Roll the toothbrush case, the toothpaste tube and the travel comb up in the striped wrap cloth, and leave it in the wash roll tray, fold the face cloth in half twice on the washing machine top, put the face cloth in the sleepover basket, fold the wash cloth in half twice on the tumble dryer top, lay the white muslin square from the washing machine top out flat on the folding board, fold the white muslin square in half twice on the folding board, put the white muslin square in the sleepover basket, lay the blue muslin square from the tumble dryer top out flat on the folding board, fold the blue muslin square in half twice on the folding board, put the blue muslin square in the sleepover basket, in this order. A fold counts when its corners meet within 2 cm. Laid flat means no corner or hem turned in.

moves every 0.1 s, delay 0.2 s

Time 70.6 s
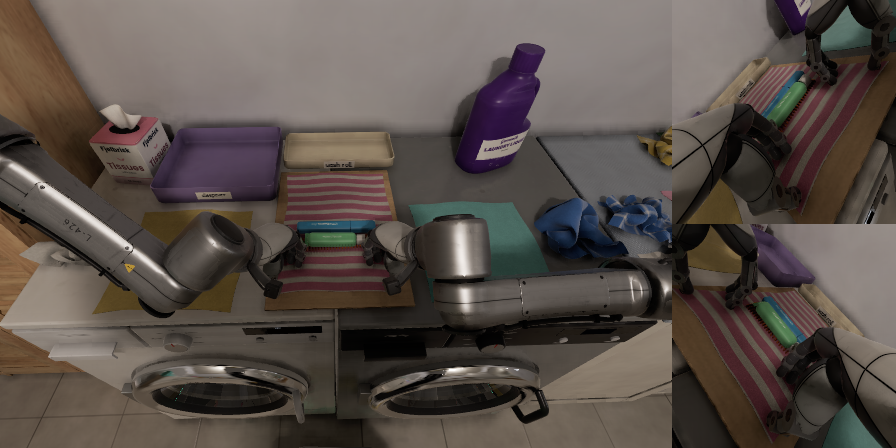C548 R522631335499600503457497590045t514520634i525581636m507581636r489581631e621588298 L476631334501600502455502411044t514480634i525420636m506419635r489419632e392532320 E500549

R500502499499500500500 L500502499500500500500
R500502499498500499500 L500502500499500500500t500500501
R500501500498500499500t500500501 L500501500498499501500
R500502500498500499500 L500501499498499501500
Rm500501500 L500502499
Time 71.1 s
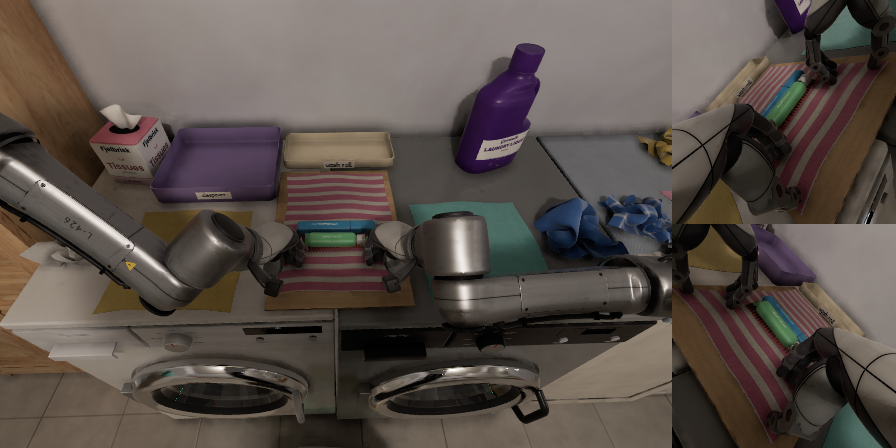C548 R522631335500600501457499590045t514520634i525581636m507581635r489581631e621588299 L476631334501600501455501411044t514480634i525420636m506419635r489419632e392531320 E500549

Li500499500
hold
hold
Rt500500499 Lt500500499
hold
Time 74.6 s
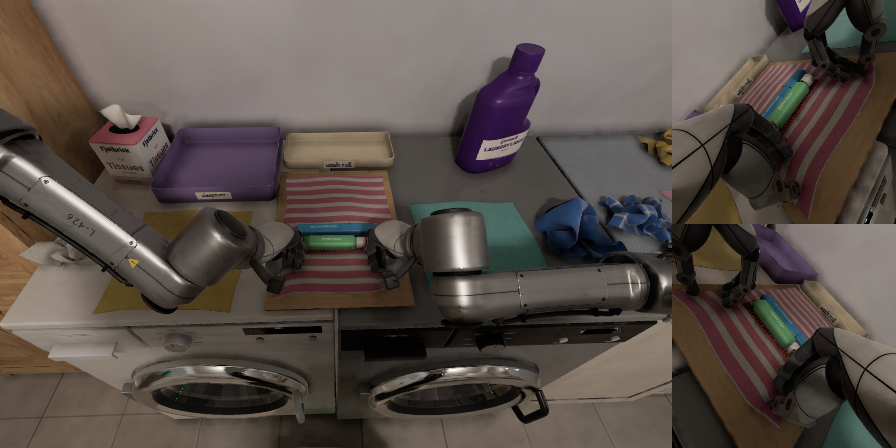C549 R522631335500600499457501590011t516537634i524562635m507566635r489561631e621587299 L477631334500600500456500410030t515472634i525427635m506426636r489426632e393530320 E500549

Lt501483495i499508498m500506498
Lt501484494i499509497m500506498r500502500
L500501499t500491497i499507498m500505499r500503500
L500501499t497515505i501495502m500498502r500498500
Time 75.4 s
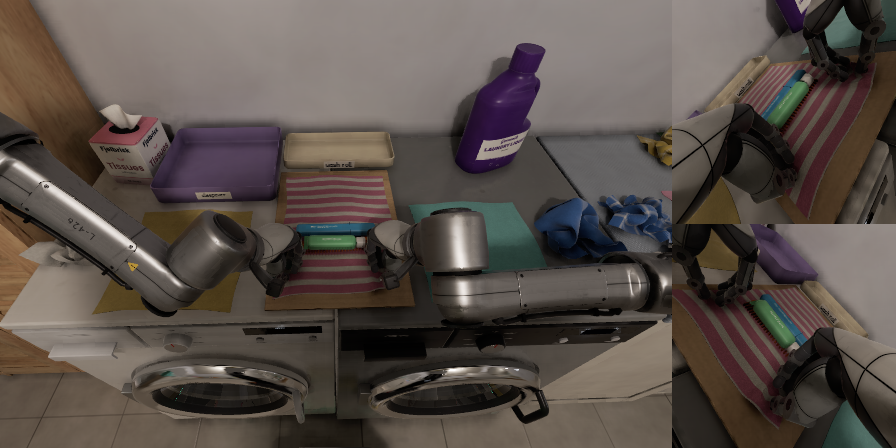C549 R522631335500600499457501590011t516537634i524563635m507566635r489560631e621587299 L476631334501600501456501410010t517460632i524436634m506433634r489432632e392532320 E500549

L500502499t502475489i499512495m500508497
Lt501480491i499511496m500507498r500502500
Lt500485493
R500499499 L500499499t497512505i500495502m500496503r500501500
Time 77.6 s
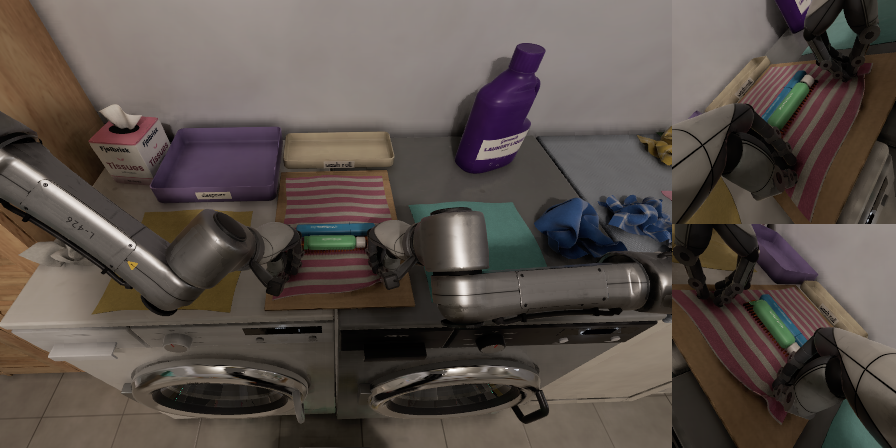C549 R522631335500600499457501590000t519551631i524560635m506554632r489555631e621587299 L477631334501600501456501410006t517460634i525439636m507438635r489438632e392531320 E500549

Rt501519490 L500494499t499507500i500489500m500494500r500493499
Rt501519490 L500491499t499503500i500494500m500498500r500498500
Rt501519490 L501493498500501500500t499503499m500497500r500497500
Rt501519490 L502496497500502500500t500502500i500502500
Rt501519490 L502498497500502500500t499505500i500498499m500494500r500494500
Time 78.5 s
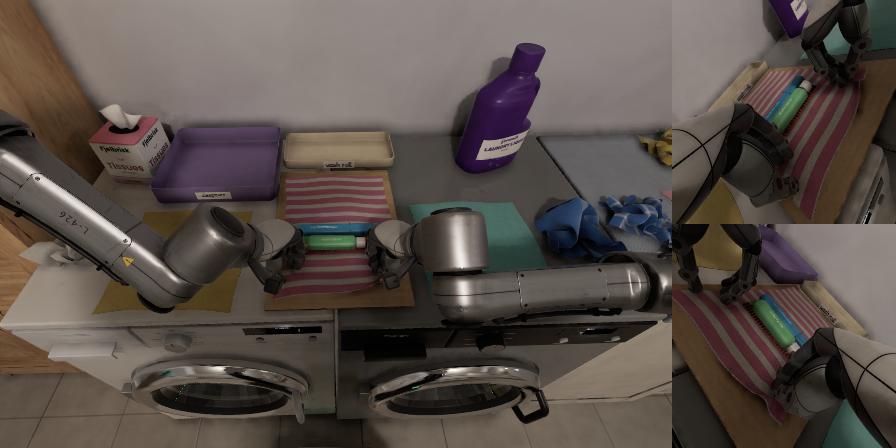C549 R522631334500600499457501590000t519551631i525559635m506553632r489555631e621587299 L477628333501600501453501412022t515469634i525430635m507430635r489429631e392529319 E500549

Rt501519490 L501500497500502500500t500502500i500498500m500498500r500498500
Rt501519490 L502499496500502500500t499505500i500496500m500496500r500496500
Rt501519490 L502499497500502500500t500502500i500498500m500498500r500499500
Rt501519490 L502499497500502500500t499505500i500495500m500495500r500496500
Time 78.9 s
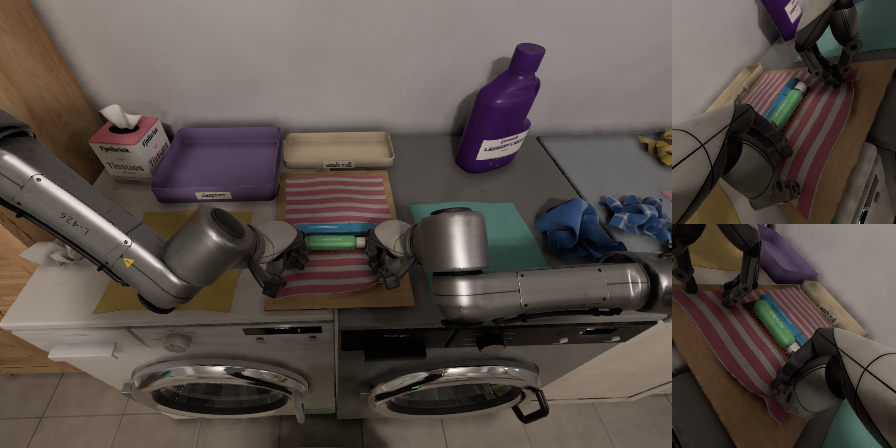C549 R522631334500600499457501590000t519551631i525559635m506553632r489555631e621587299 L478629332501600501450501414031t515472634i525426635m507426635r489425631e392529319 E500549

Rt501519490 L501499497500502500500t499507500i500493500m500493500r500493500
Rt501519490 Lt498510500i500491500m500491500r500490500
Rt501519490 L500500499t498509500i500491500m500491500r500490500
Rt501519490
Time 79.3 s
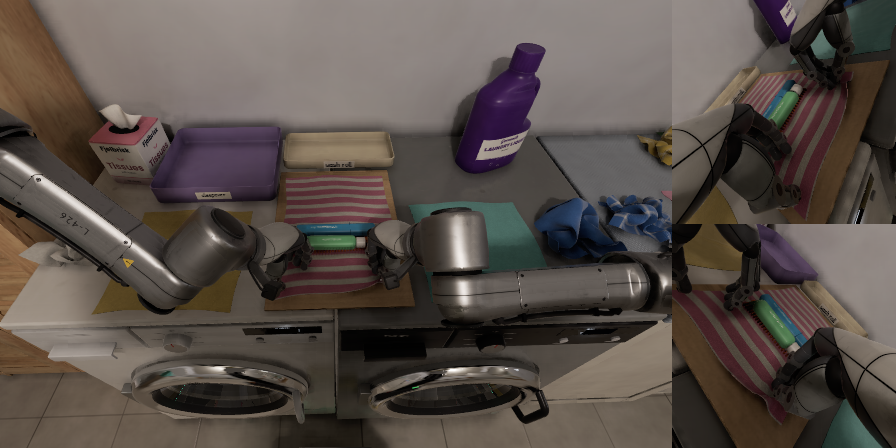C549 R522631334500600499457501590000t519551631i525559635m506553632r489555631e621587299 L479628331500600500447501415044t514479634i525419635m507419635r489419631e392529319 E500549

Rt501519490
Rt501519490 L500499499
R500498499t501519490
R500495500t501519490
R500493500t501519491
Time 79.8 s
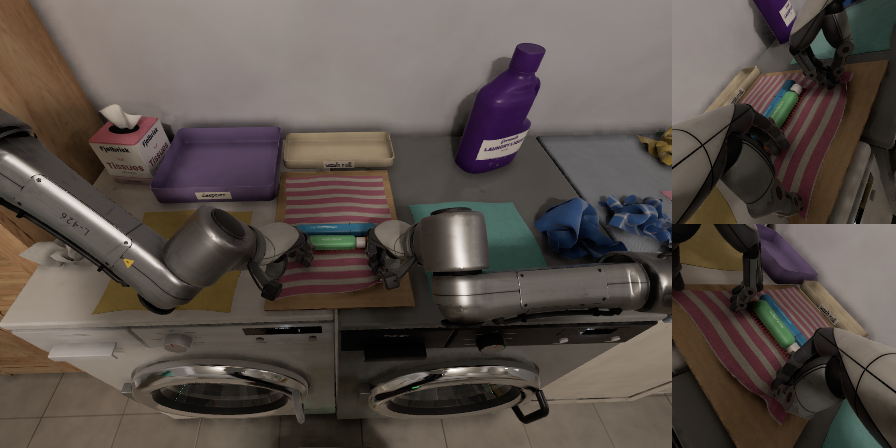C549 R522631334500600499457501590000t519551631i525559635m506553632r489555631e621587299 L479629331500600500447501415059t512486634i525412635m507411635r489411631e392529319 E500549

R499492500t501519491
R499491501t501519490
R500491501t502519490m500498500r500499500
R500492501t502519490
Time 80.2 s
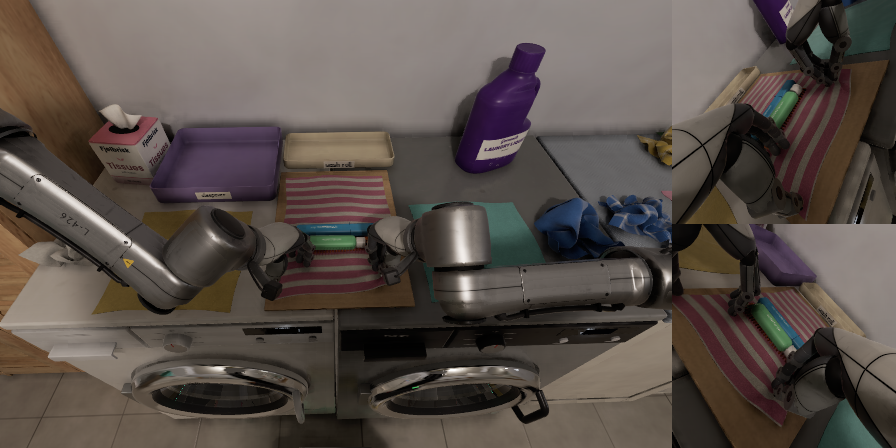C549 R522628335500600499457501590000t519552631i525559635m506553632r489555631e621586300 L479629331500600500447501415059t512486634i525412635m507411635r489411631e392529319 E500549

Rt502519490m500498499
Rt502520490i497481493m500498499
Rt502520490
Rt502520490i495482492m500498499r500499500
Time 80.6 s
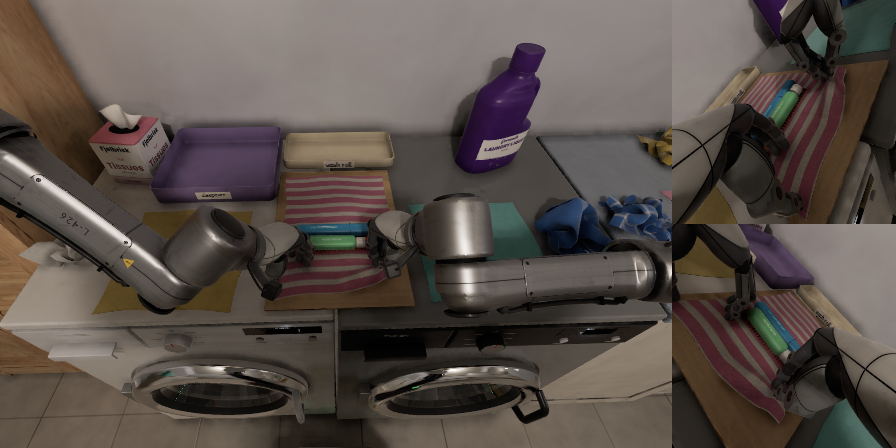C549 R522626335500600499457501590000t519552631i525559635m506553632r489554631e621584301 L479629331500600500447501415059t512486634i525412635m507411635r489411631e392529319 E500549

Rt501519490i492484493m500497499
Rt501519491r500499500
Rt501519490i496480491r500502500 L500500499
Rt502519490 L500499499
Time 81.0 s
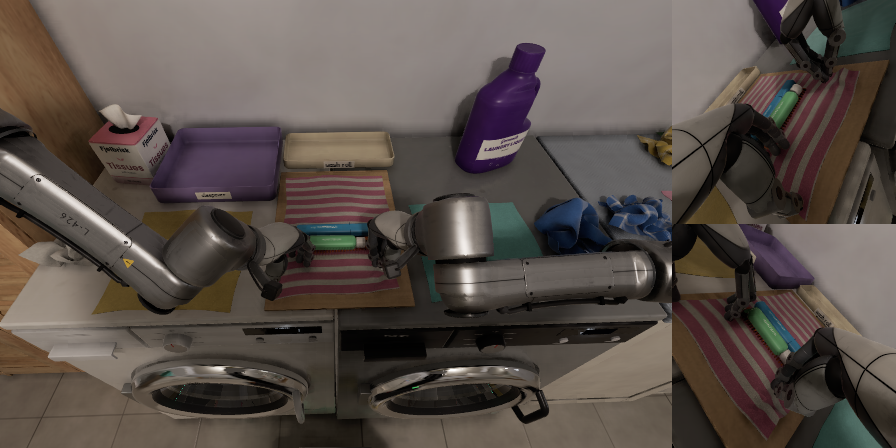C549 R522626335500600499457501590000t519554631i524560636m506553632r489553631e621584301 L479629331500600500447501415059t512486634i525412635m507411635r489411631e392529319 E500549

Rt502520489
Rt502520490m500497499r500501500
Rt502521490
Rt502521489
Rt502521489i502478491
Rt502521489i502477491 L500500499
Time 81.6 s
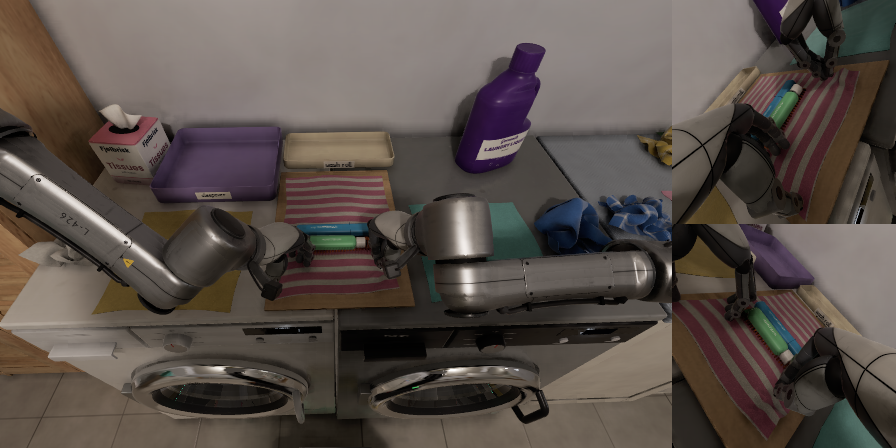C549 R522626335500600499457501590000t519552632i519561636m506552633r489555631e621584301 L479628331500600500447501415059t512486634i525412635m507411635r489411631e392529319 E500549

Rt502521489 L500502499
Rt502521489 L500503499
Rt502521489m500497498 L500503499
Rt502521489 L500503499
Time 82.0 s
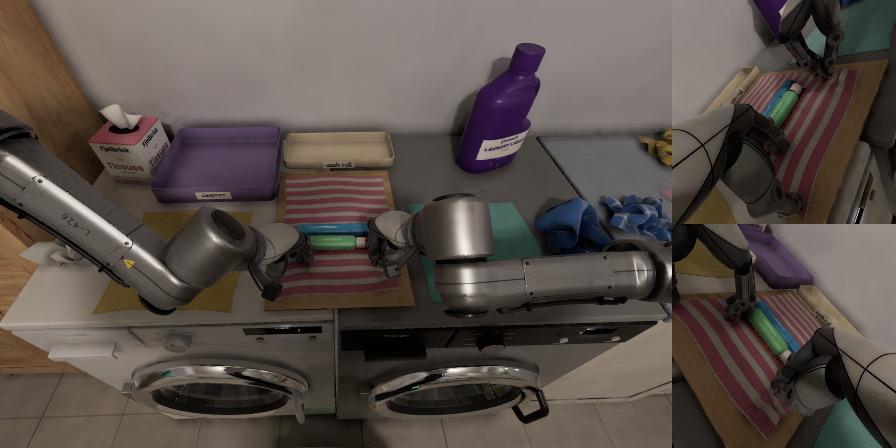C549 R522626335500600499457501590000t519553631i525560637m506552633r489555631e621584301 L479629331500600500447501415059t512486634i525412635m507411635r489411631e392530320 E500549

Rt502520489 L500503499
Rt502520489 L499503499
Rt502520489 L499503499
Rt502520489 L500502499
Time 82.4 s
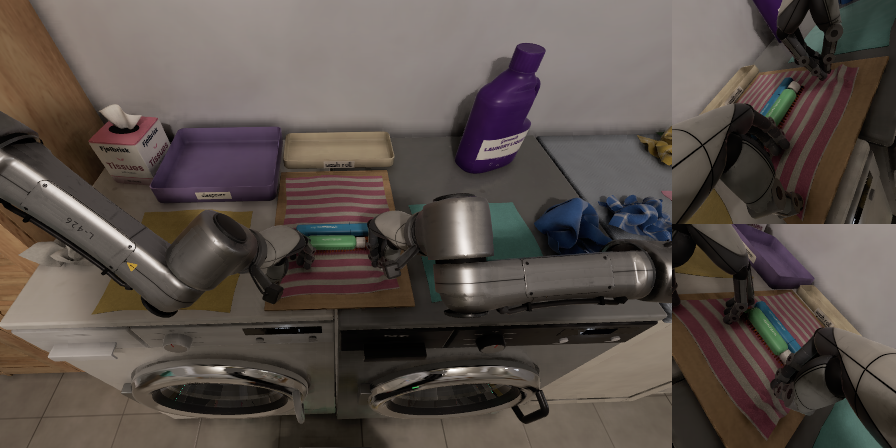C549 R522626335500600499457501590000t519554631i526560637m507552632r489555631e621584301 L479631331500600500447501415059t512486634i525412635m507411635r489411631e392531320 E500549

Rt502520489
Rt502520489
Rt502520489
Rt502520489
Rt501515492i496483493m500500499r500502500
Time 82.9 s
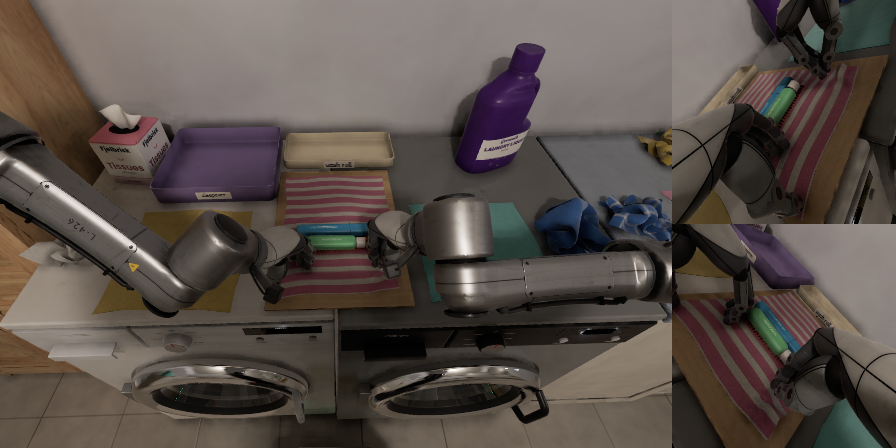C549 R522626336500600499457501590000t519554631i526560637m507552632r489555631e621584301 L479631331500600500447500415059t512487634i525412635m507412635r489411631e392532320 E500549

Rt498498499i498496497m500508502r500509500
Rt496480503i500509499m501517503r500517501 Lt500501499
Rt496478503i501513499m501519503r500513500
Rt496478503i501512500m500514502r500509500
Rt498489501i500507500m499507500r500505499
Ri499502500r500503500 Lt500500501
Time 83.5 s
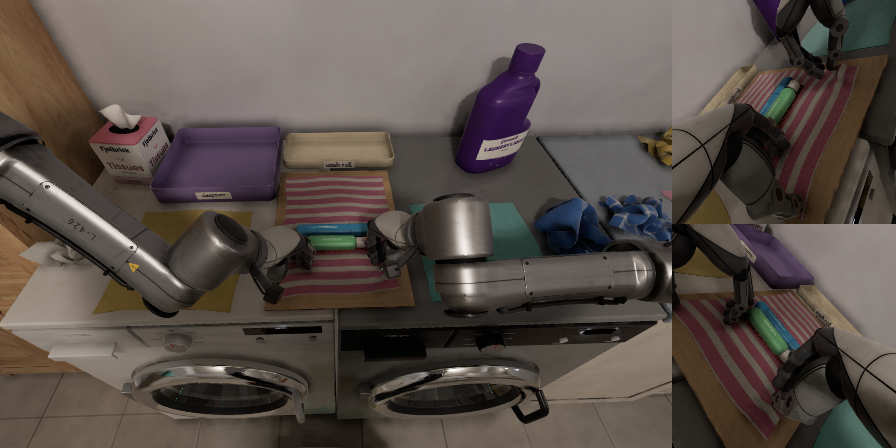C549 R522626336500600499457501590012t517538633i525567636m507567635r489570632e621584301 L479631331500600501447501415060t512487633i525412635m507412635r489411631e392532320 E500549

Lm499499501
hold
hold
hold
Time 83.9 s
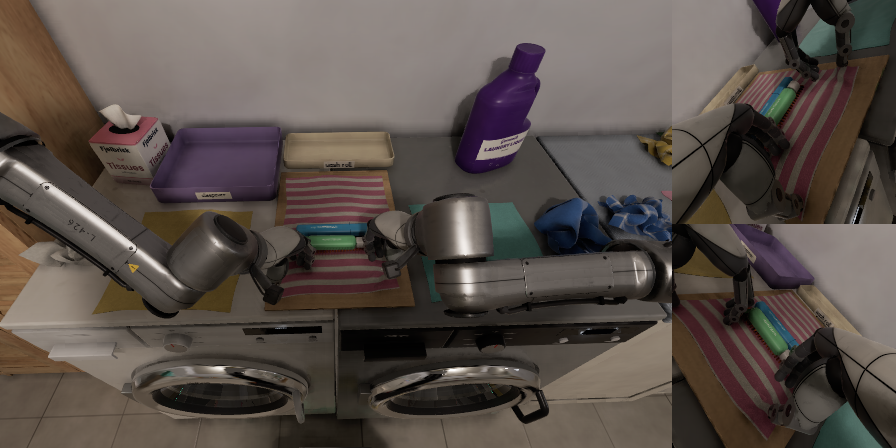C549 R522626336500600499457501590030t515528634i525573636m506574635r489574631e621584301 L479631331501600501447501415060t512487634i525412635m506412635r489411631e392532320 E500549

R501500500500503500500t500499500i500502500m500501500r500501500 L498497499500498500500t500499500m500499500
R501500500500505500500i500501500 L498494499499496500500t500499500m501498500
R501500500500506500500t499496500i500504500m500504500r500504500 L498494499499494500500t500500499m501499500
R502500500500506500500t500499500i500501500m500501500r500501500 L498497499500492500500t500501500i500499500
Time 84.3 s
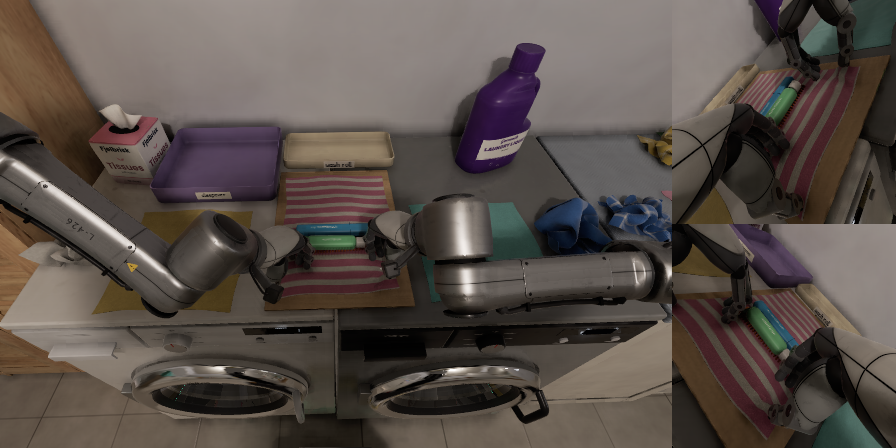C549 R522626336500600499459501591031t515527634i525574636m506574635r489575631e621584301 L479630331500600500449501414060t512487634i525412635m506411636r489411631e392532320 E500549

R502500500500506500500t499496500i500504500m500504500r500504500 L498498500500492500500
R502500501501506500500t500499500i500501500m500501500r500501500 L499499500500492500500r500499500
R502500501501507499500t499496500i500504500m500504500r500504500 L499499500500492501500
R501500500500507499500t500499500i500501500m500501500r500501500 L498500500500492501500i500499500e508498505
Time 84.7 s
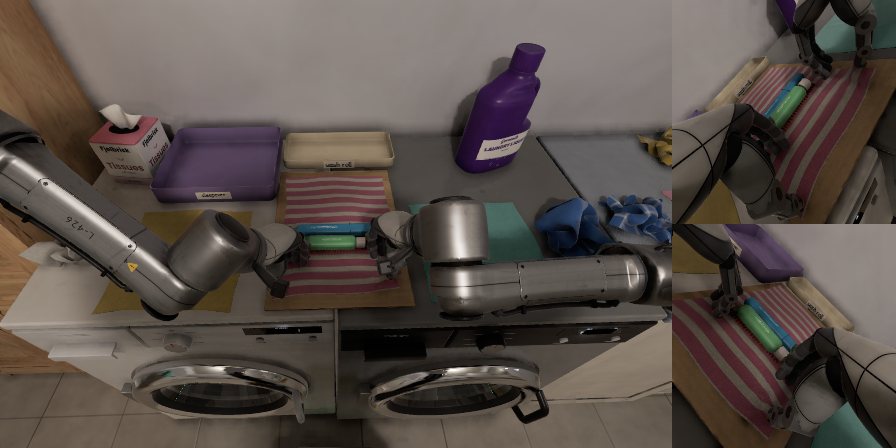C549 R523626336500600499468501595038t514524634i525578636m506578635r489578632e619586301 L478629332501600499458500409061t512488634i525411635m507410636r489410631e393532320 E500549

R501500500500506500500t499496500i500504500m500504500r500504500 L498499501500492500500
R502500500500506500500t500499500i500501500m500501500r500501500 L498499500500492500500t500501500
R502500500500506500500t499496500i500504500m500504500r500504500 L498499499500492500500
R501499500500506499500t500499500i500501500m500501500r500501500 L498499500500492500500m500499500r500499500
